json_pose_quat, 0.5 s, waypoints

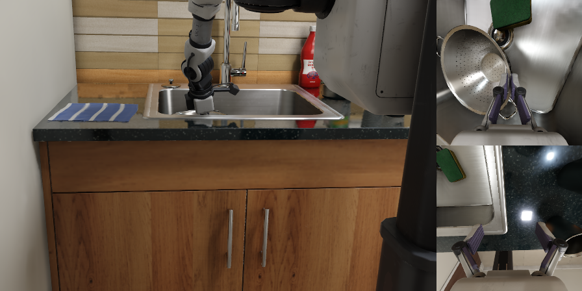R 661 -97 259, 0 0 -100, 0 -100 0, 96. L 734 271 100, 41 -16 -90, -91 -10 -40, 5. Camera -614 392 469, 95 -11 -30, -11 -99 3
{"right": {"position": [0.661, -0.097, 0.259], "rotation": [0.001, 1.000, 0.000, -0.001], "gripper": 0.096}, "left": {"position": [0.734, 0.271, 0.100], "rotation": [0.084, -0.711, 0.666, -0.211], "gripper": 0.005}}

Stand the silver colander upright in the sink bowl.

{"right": {"position": [0.660, -0.097, 0.259], "rotation": [0.000, 1.000, 0.000, 0.000]}, "left": {"position": [0.734, 0.271, 0.098], "rotation": [0.084, -0.711, 0.665, -0.212], "gripper": 0.037}}
